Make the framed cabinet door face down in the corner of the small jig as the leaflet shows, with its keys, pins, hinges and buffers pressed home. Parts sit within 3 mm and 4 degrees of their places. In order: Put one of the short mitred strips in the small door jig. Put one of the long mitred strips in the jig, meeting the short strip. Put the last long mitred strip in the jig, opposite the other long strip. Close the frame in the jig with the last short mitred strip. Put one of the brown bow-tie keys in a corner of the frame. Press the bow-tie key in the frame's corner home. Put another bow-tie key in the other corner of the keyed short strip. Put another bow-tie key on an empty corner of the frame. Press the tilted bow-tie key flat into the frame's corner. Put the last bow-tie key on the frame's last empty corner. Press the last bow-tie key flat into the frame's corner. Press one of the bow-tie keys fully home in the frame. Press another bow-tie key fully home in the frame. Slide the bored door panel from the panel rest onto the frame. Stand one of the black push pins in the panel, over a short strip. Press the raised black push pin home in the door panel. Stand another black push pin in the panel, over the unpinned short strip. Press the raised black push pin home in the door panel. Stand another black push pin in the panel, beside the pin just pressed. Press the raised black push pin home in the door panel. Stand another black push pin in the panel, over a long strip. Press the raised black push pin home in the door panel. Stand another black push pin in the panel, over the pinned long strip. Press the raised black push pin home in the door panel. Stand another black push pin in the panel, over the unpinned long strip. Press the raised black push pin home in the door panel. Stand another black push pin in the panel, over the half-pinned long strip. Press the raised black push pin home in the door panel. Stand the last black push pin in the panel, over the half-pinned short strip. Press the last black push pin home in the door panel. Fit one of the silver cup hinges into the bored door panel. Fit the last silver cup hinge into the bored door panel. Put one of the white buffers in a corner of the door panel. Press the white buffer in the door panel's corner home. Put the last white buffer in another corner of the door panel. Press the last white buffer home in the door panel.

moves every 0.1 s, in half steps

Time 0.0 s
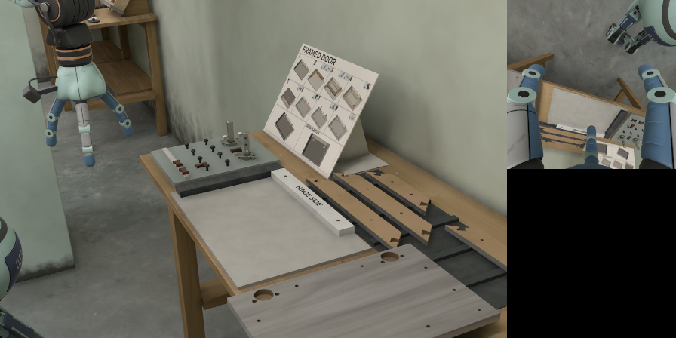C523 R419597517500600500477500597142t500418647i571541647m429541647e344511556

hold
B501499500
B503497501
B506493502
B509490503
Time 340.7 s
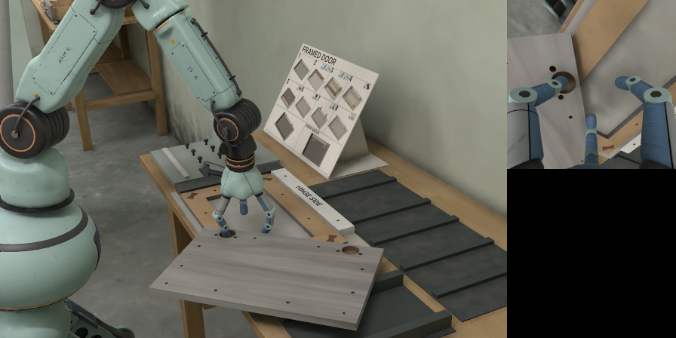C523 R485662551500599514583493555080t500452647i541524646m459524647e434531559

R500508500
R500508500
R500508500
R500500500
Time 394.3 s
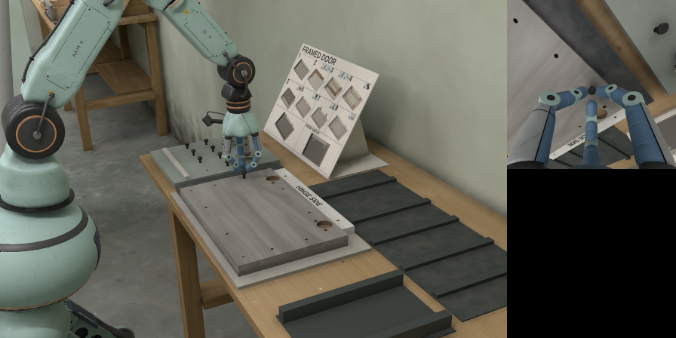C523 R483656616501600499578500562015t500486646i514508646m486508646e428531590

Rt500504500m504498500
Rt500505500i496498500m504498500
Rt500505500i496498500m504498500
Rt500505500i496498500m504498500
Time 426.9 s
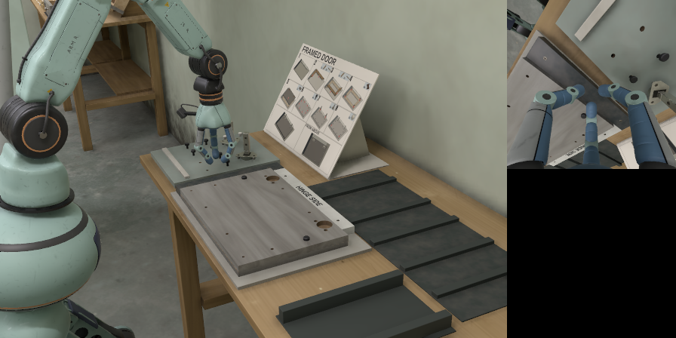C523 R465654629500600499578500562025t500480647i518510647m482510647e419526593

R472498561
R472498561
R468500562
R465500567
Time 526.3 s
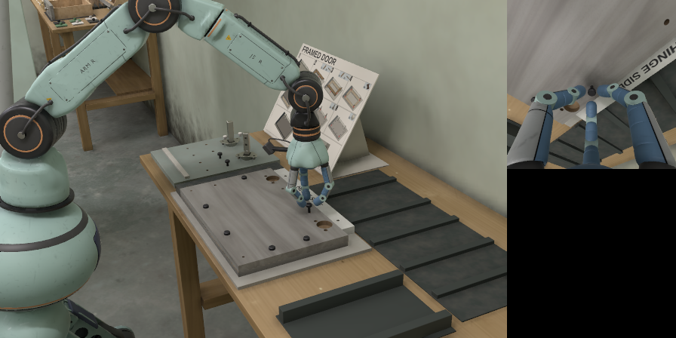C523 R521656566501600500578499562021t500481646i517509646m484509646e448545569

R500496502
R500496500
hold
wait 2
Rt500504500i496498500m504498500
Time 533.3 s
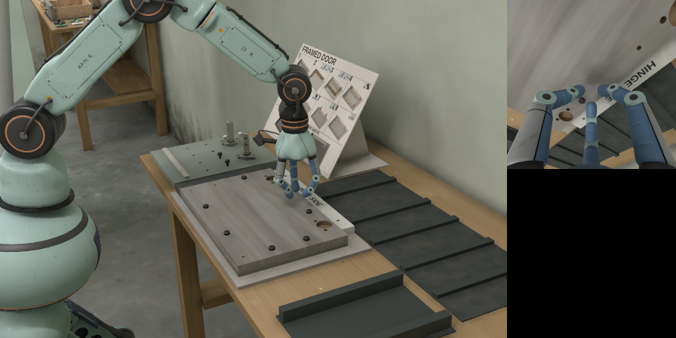C523 R514654576500600500581500558024t500480647i517510647m483510646e443540573

R449496567500506500500
R450496562500506502500
R452498555500508502500
R453502551500510500500
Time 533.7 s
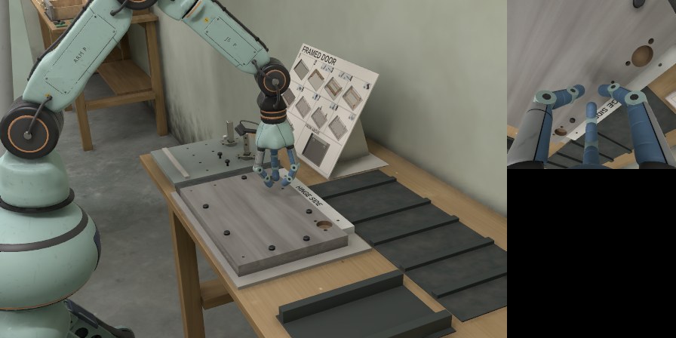C523 R503653590500600499584500554025t500480647i518510647m482510646e437535579

R453502549500510500500
R450500548500510502500
R448500546500512502500
R447500544500512500500
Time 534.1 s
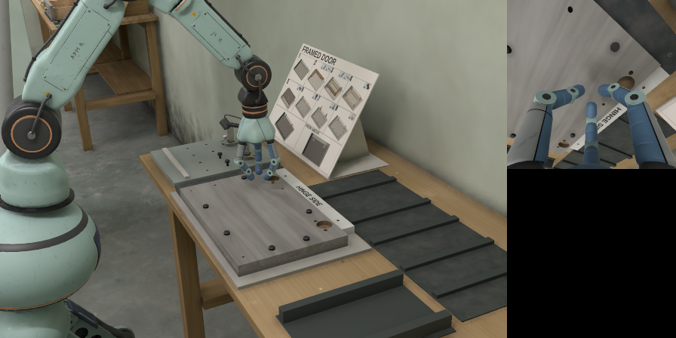C523 R492654600500600499588500547025t500480647i518510647m482510646e431531583

R447500544502510500500
R447500544502510501500
R450502546500510502500
R450502548500510502500
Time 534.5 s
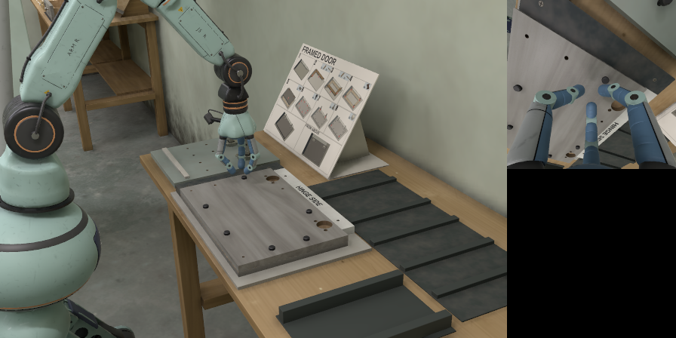C523 R480654610501600499592500540025t500480647i518510647m482510646e425528587

R453502549500512500500
R455502551500512500500
R459500552500510502500
R464498552500510502500
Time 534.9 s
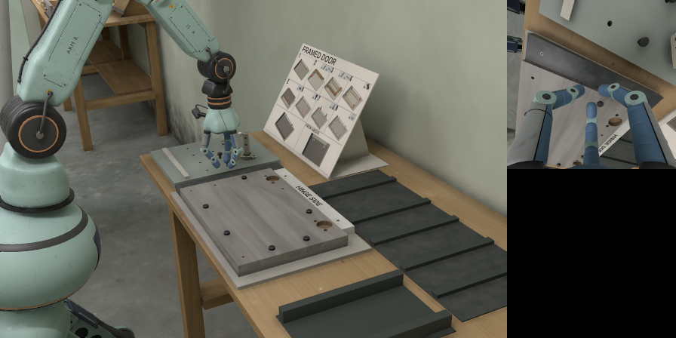C523 R470654621500600499595500532025t500480647i518510647m482510646e421526591

R470498553502510500500
R473498556502510500500
R476500562500510502500
R479500565500510502500
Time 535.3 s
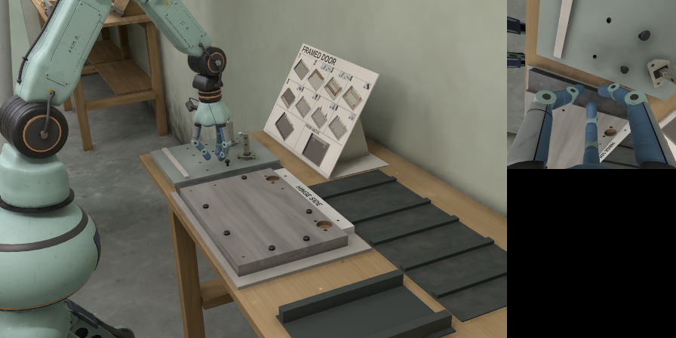C523 R464654633500600499597500524025t500480647i518510647m482510646e419527596

R480502567502508500500
R480504567502508500500
R483506564500510500500
R490508560500508500500
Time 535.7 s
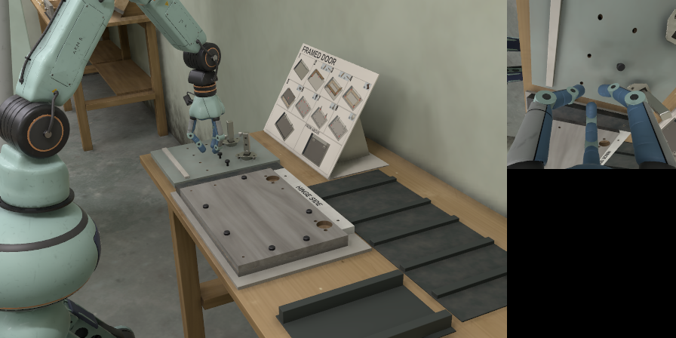C523 R460654648500600499599500517025t500480647i518510647m482510646e419530603

R509510562502504501500
R526512562502502501500
R528518545
R522522523
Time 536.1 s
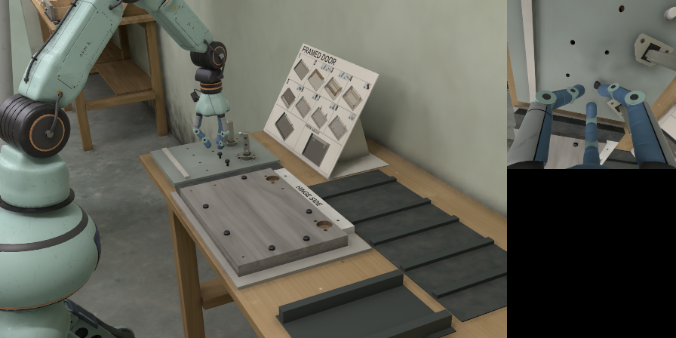C523 R464657660500600499599501515025t500480647i518510647m482510646e423537610

R512524507
R505522503
R500514502
hold
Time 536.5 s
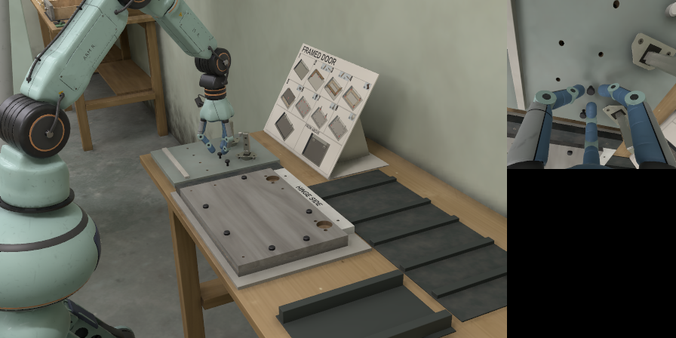C523 R465661662500600500599500515025t500480647i518510647m482510646e425540612

hold
R500500498
hold
R500506500
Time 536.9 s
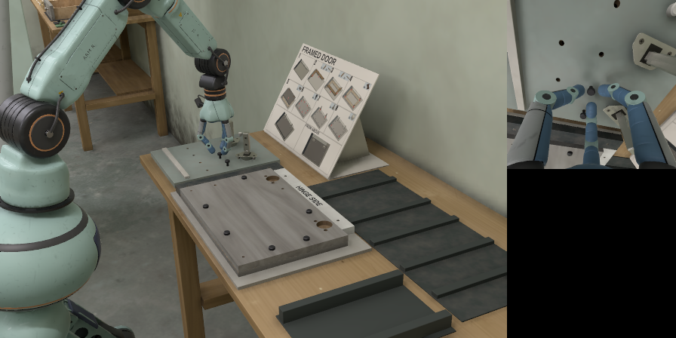C523 R465662661500600500599500515025t500480647i518510647m482510646e425540612

R500510500
R500512500
R500514500
hold
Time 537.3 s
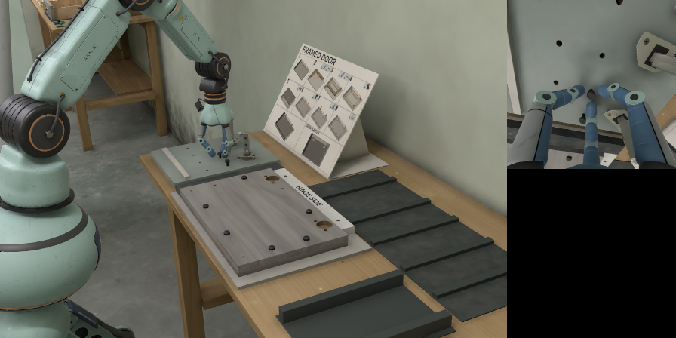C523 R465665661500600500599500515025t500480647i518510647m482510646e426541613

hold
hold
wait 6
Rt500506500i495497500m504498500
R498502500
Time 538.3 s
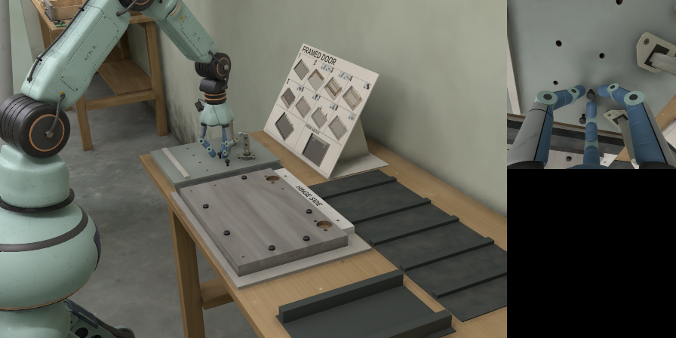C523 R465664661500600500599500515021t500483647i516509647m484509647e426541613

Rt500506500i495497500m504498500
Rt500506500i495497500m504497500
Rt500505500i495497500m504498500
Rt500506500i495497500m504497500
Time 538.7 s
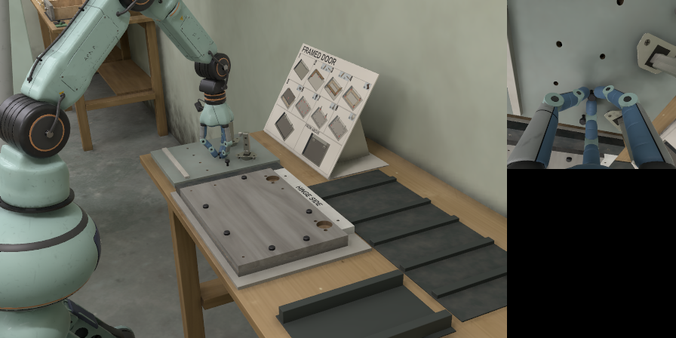C523 R465665661500600500599500515011t500488648i512506648m487508647e426541614

Rt500503498i496498497m504498498
Rt500506496i491495494m508495495
Rt500508495i489494493m511494493
Ri490494494
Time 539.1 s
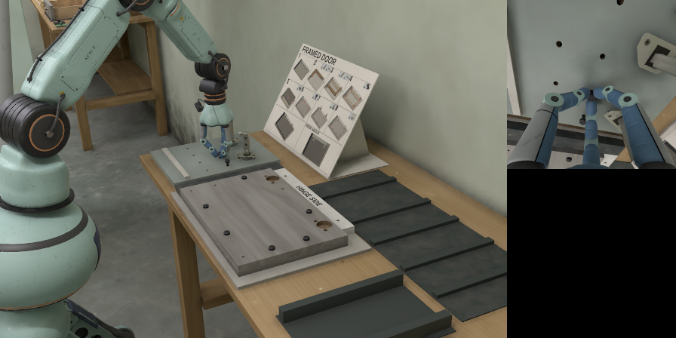C523 R465665661500600500599500515009t500489647i511506647m488507647e426541614

R498500500t500507496m510495495
Rm509495495
hold
hold
hold
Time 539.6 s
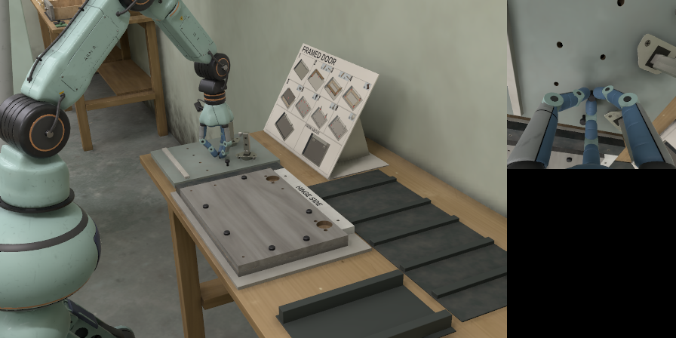C523 R465665662500600500599500515009t500489646i511506647m488507646e425541614

hold
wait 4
R502492500
R502486500
R501484498
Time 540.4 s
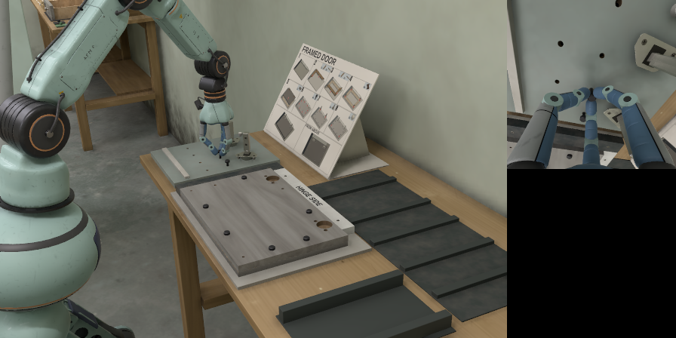C523 R465663661500600500599500515009t500489646i511506647m488507646e425541613

R500484498
hold
hold
hold
hold
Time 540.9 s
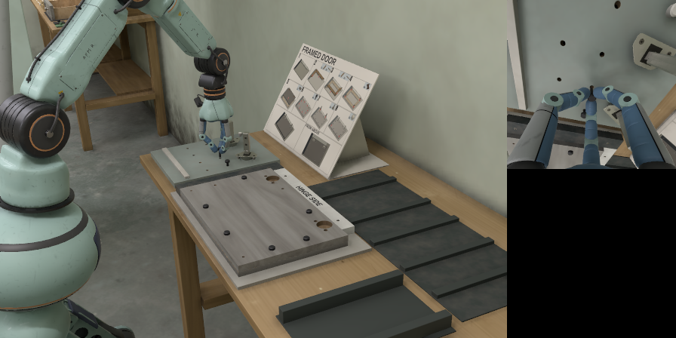C523 R465661661500600500599500515009t500489646i511506647m488507646e424539612

R500482500
R498466500
R492462494
R483468482500498500500
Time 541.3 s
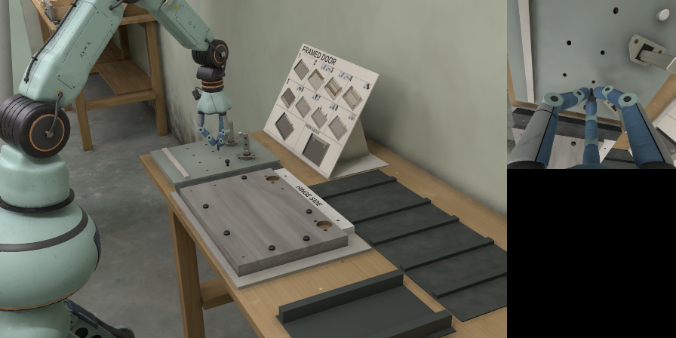C523 R464655660500600500599500515009t500489646i511506647m488507646e422536610

R474476461
R469484444498496500500
R487490441498492500500
R507494445500488500500
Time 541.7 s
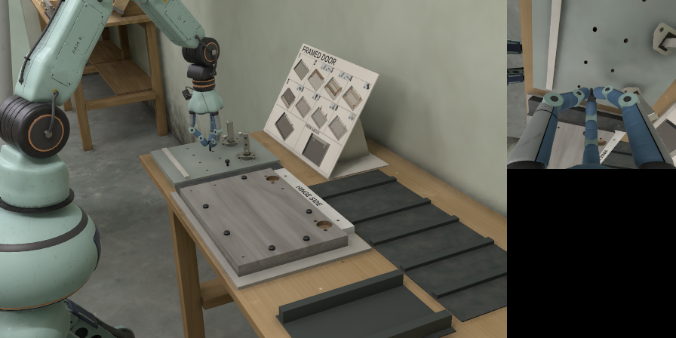C523 R460651649500600500598500520009t500489646i511506647m488507646e418529603

R521496443500486500500
R525496442498486500500
R526498440498486500500
R530498439500486500500t500507497i490495495m510496495
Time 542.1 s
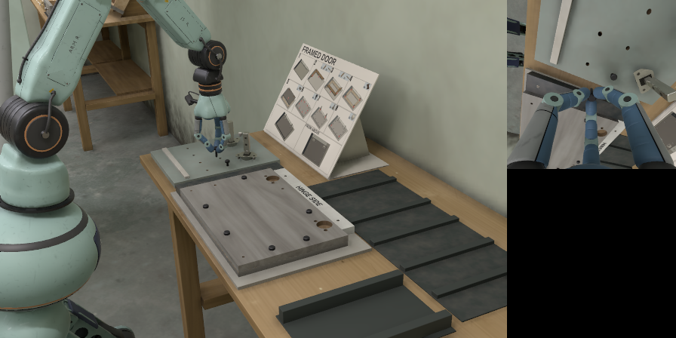C523 R465651636500600500595500530009t500489646i511506647m488507646e419527596

R532500438500488500500
R534502440498488500500
R535502444498486500500
R535500450500484500500
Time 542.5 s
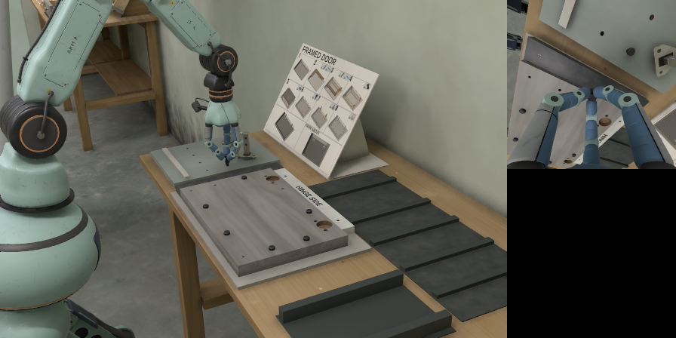C523 R473651623500600500592500540009t500489646i511506647m488507646e421526591

R538500455500484498500
R543500458498484499500
R548500463498484500500
R553502464500484500500
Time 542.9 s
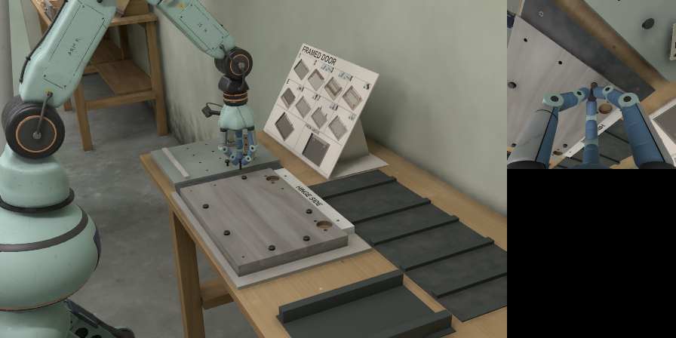C523 R481651615500600500587501550009t500489646i511506647m488507646e425528588

R557500465500484498500
R560500466500484498500
R557500465500484500500
R557498463500488500500
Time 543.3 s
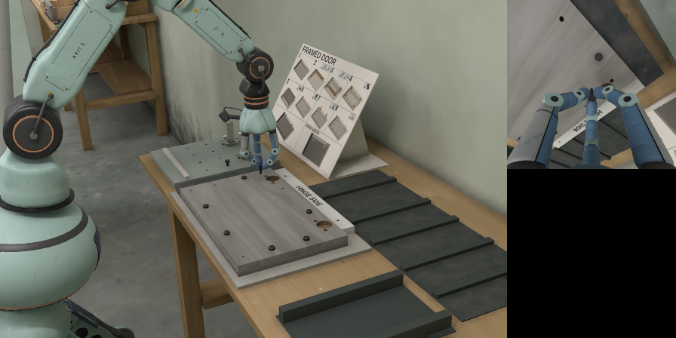C523 R496651606500600500579500561009t500489646i511506647m488507646e432532586

R560498460500494498500
R560502458
R546504468
R526508481
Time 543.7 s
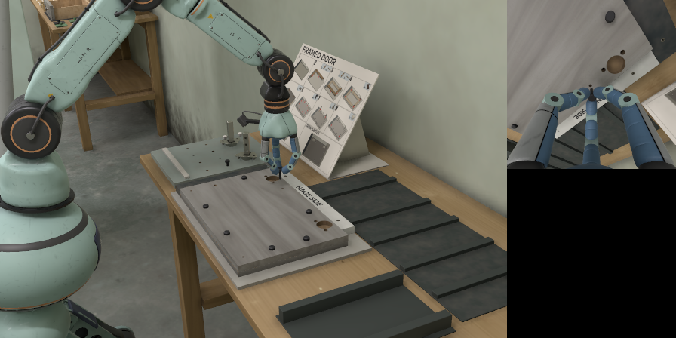C523 R507651599500600500578500562009t500489646i511506647m488507646e438537583

R511516493
R504522499
R500516502
hold
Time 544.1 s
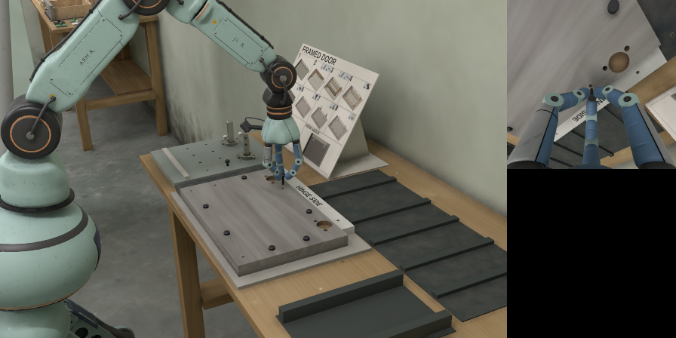C523 R508655599500600500578500562009t500489646i511506647m488507646e440539583

hold
hold
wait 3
Ri489496494m510495495
hold
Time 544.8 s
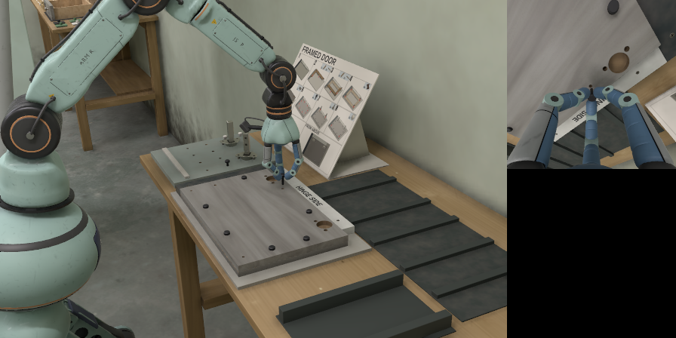C523 R508655599501600500578500562009t500489646i511506647m488507646e440539583

R500502498
R500504498502500500500
R499506496504500499500
R497508497504500499500
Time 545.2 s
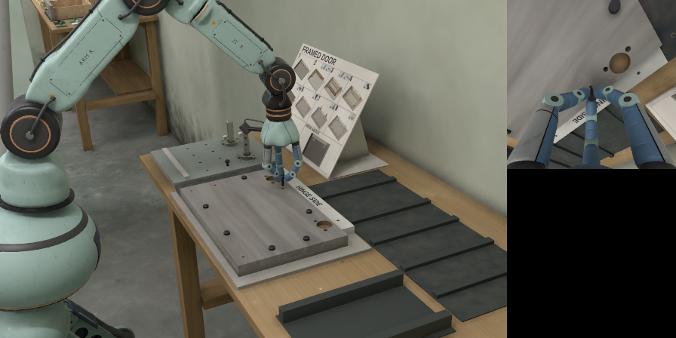C523 R507656598501600501578498562009t500489646i510506647m488507646e440539583

R497506497
R500504498502500500500
hold
hold
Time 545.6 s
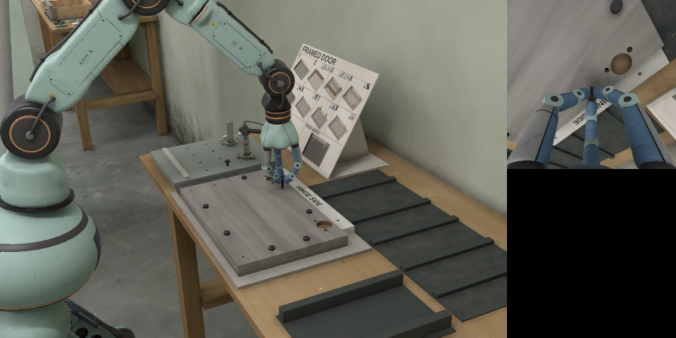C523 R507657598501600503578497562009t500489646i510506647m488507646e441539582

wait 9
R500502500
R500504500
R500506500
hold
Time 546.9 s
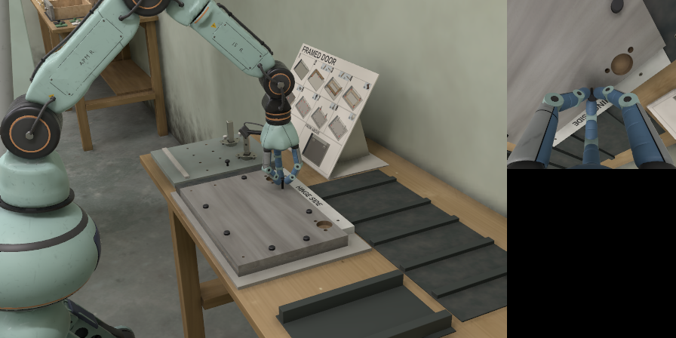C523 R507657598501600503578497562009t500489646i510506647m488507646e441539582

R500504500t500506497i490494494
hold
R500504500
hold
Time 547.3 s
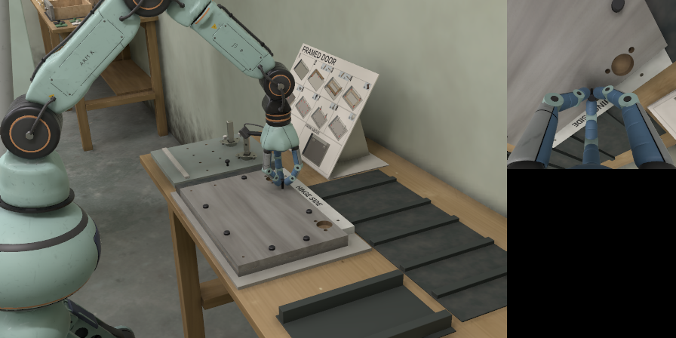C523 R507658598501600503578497562009t500489646i511506646m488507646e441540582

R500504500
R500504500
R500504500
hold
R500502500
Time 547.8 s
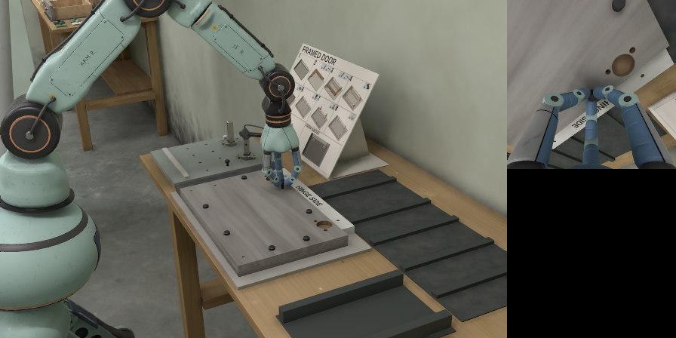C523 R507659598501600503578497562009t500489646i511506646m488507646e442540582

hold
R500502500
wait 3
Ri490496495m511495494
hold
hold
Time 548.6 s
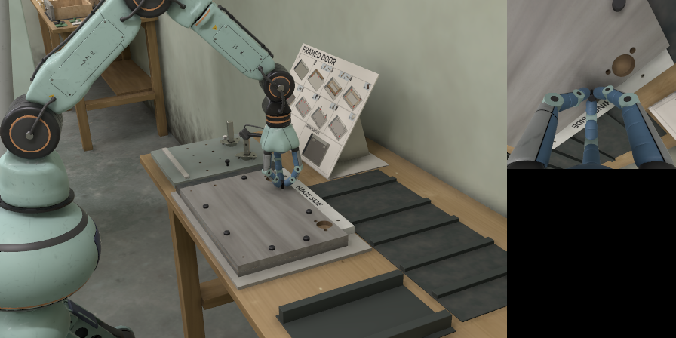C523 R507659598501600503578497562009t500489646i511506646m488507646e442540582

hold
Rt500504498i493497497m507497497
Rt500501499i498499499m502499499
Rt500498500i501501500m499501500
Rt500496500i503502500m497502500
Rt500494500i505503500m495503500
Rt500494500i505503500m495503500
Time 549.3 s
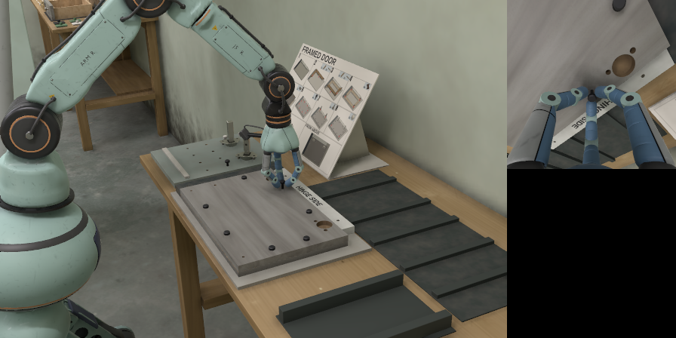C523 R507659598501600503578497562016t500485646i514508647m485509646e442540582

Ri503502500m498501500
hold
hold
R500496500
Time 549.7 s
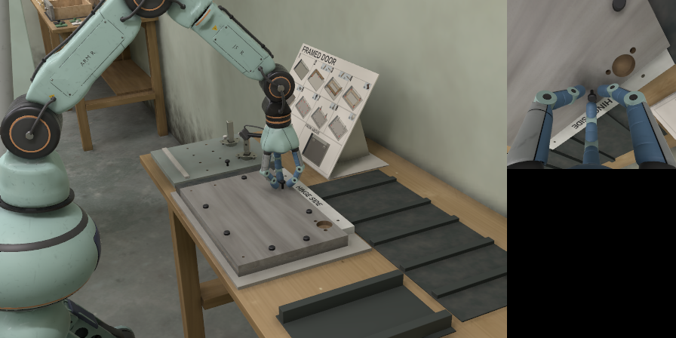C523 R507659598501600503578497562023t500481646i517509647m483510646e442540583

R500494500
R500492500498500500500
R500490500
R500488502498500500500
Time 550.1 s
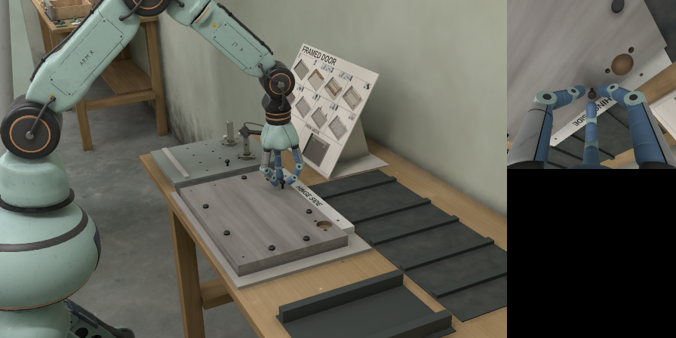C523 R507657598501600502578498562023t500481646i517509647m483510646e441539583

R500490502498500500500
R500492500498500500500
R500492500498500500500
R502494501
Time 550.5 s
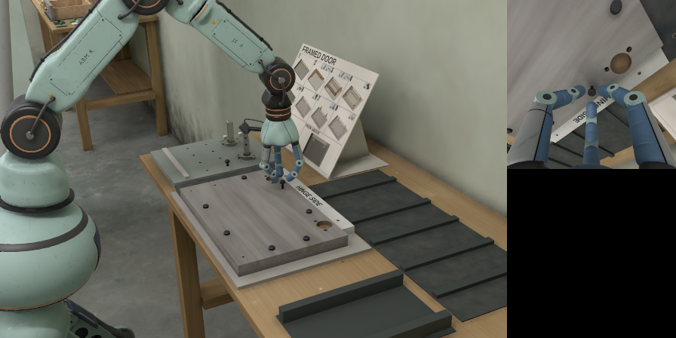C523 R507655598501600500578499562023t500481646i517509647m483510646e440539583

R502496501498500500500
R500498500
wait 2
Rt500502500i498499500m501499500
Rt500505500i495497500m504498500
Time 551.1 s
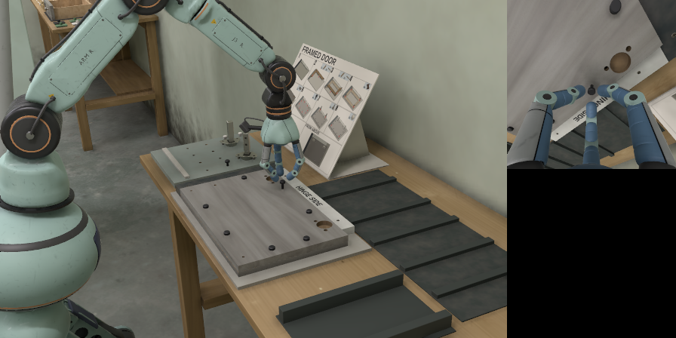C523 R507655598501600499578500562022t500481646i516509647m483510646e440539583

R500502500
Rt500505500i495497500m504498500
Rt500505500i495497500m504498500
Rt500505500i495497500m504498500
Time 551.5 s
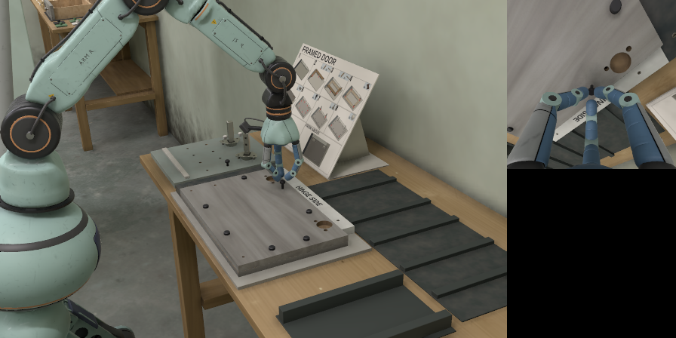C523 R507655598501600499578500562010t500487646i511506647m487507646e440539583

Rt500505500i495497499m504498500
Rt500505500i495497499m504498500
Rt500505500i496498500m504497500
Rm504497500
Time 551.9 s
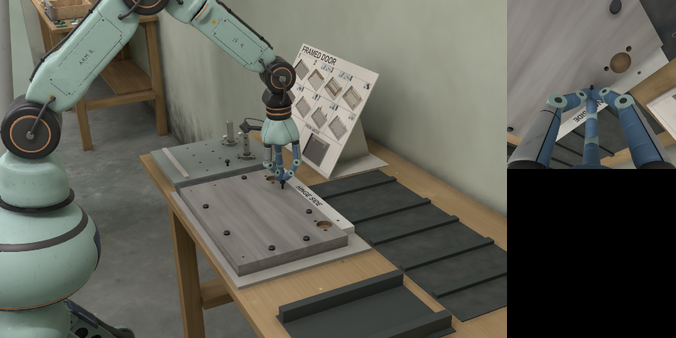C523 R507655598501600499578500562001t500492647i507504647m492505647e440539583

Rm505497500
Rt500504498i495496497m504498498
Rt500508496i490494494m508495495
Rt500511495i487492492m511493493
Rm511494493
Rt500510495
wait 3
R500502500
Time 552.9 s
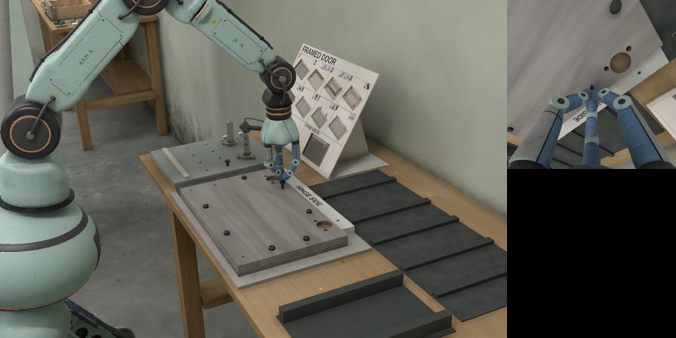C523 R507655598501600499578500562000t500494647i506504648m494504647e440539583

R500506500
R500508500
R500508500
R498508499t500507496i491494494m508495495
